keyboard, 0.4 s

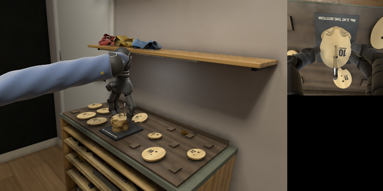R -83 349 869, 1 100 2, -71 -1 70, 69, tips 0 -46 177, 15 45 178, -15 45 178. Base. Camera 441, 1 28 96, 100 -4 0

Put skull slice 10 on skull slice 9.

> z8 thumb 0 -5 0 index 0 4 0 middle 0 5 0
